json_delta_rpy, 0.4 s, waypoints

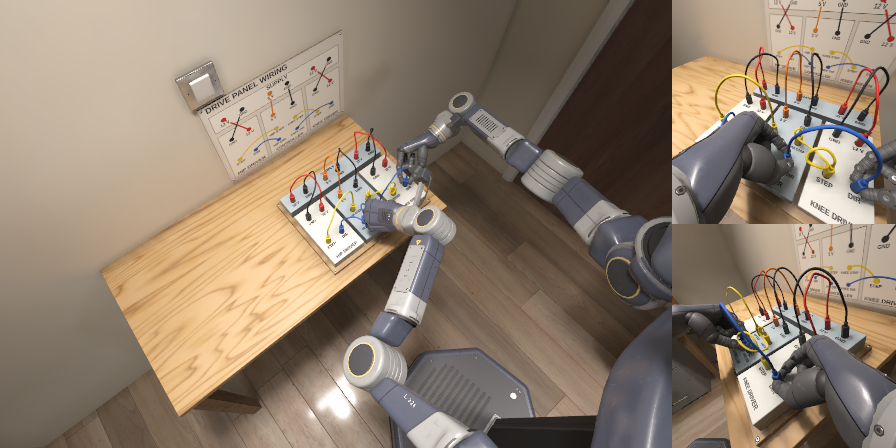R 569 -295 57, -37 69 -62, 87 50 4, 0, tips 19 39 123, 17 58 125, 7 45 63, -10 43 56, -22 42 51. L 568 -175 77, 31 -49 -81, -83 -56 2, 0, tips 14 -38 124, 16 -57 126, 7 -44 63, -10 -43 56, -22 -41 51. Base. Camera 300 260 957, 32 -32 -89, -75 -66 -3

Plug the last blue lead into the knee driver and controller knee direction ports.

{"right": {"position": {"x": -1.5, "y": 0.4, "z": -8.7}, "rotation": {"roll": -0.6, "pitch": 0.6, "yaw": 0.0}, "thumb": {"thumb_x": 2.4, "thumb_y": 37.5, "thumb_z": -22.7}, "index": {"index_x": 7.8, "index_y": -40.4, "index_z": -26.0}, "middle": {"middle_x": 0.0, "middle_y": 0.0, "middle_z": -0.1}, "ring": {"ring_x": -0.1, "ring_y": 0.0, "ring_z": -0.1}, "little": {"little_x": 0.3, "little_y": 0.1, "little_z": -0.1}}, "left": {"position": {"x": -1.7, "y": -1.0, "z": -17.9}, "rotation": {"roll": 0.1, "pitch": 0.1, "yaw": 0.0}, "thumb": {"thumb_x": 7.5, "thumb_y": -40.5, "thumb_z": -23.8}, "index": {"index_x": 8.7, "index_y": 41.4, "index_z": -26.6}, "middle": {"middle_x": 0.0, "middle_y": -0.5, "middle_z": -0.5}, "ring": {"ring_x": -0.2, "ring_y": 0.3, "ring_z": 0.0}, "little": {"little_x": 0.2, "little_y": -0.5, "little_z": -0.6}}}
